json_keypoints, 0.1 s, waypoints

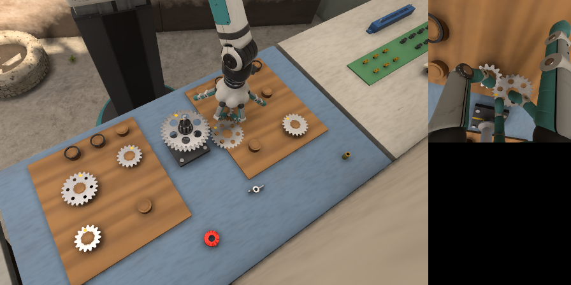R 494 269 46, 0 0 -100, 92 -40 0, 32, tips 0 -25 132, 111 -36 131, 14 19 133, -14 19 132, -111 -36 131. Base. Camera 942 21 770, -43 20 -88, 33 94 5
{"arm": {"points": [494.8, 269.2, 165.9, 470.4, 279.7, 46.0, 518.2, 259.0, 45.8], "thumb": [0.0, -24.5, 132.4], "index": [111.0, -35.8, 131.0], "middle": [13.8, 19.3, 132.6], "ring": [-14.5, 18.9, 132.5], "little": [-110.9, -35.8, 131.0]}, "base": [0.0, 0.0, 0.000]}

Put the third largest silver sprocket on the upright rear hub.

{"arm": {"points": [504.7, 297.6, 165.9, 470.6, 299.9, 46.0, 538.1, 295.3, 45.8], "thumb": [0.0, -31.1, 132.3], "index": [112.7, -36.4, 129.3], "middle": [19.0, 26.1, 132.6], "ring": [-18.0, 25.2, 132.6], "little": [-113.6, -36.8, 128.1]}, "base": [0.2, 0.1, 0.000]}
